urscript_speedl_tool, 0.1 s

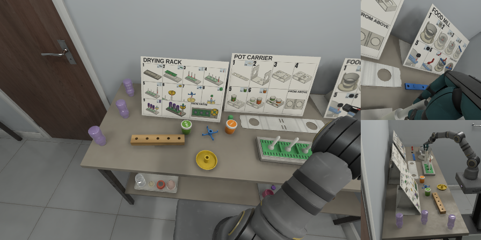R 635 497 377, 0 100 0, 77 0 64, 1, tips 12 29 104, 14 48 105, 6 37 53. Base. Head 5 50. Camera 679, 0 77 64, 100 0 0

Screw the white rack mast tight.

speedl(in_tool([0.003, 0.002, 0.001, -0.01, 0.00, 0.17]), a=5)
rq_move(255)
set_thumb([0.000, 0.000, 0.000])
set_index([0.000, 0.000, 0.000])
set_middle([0.000, 0.000, 0.000])
set_base([0.000, 0.000, 0.00])
set_head([0.00, 0.00])
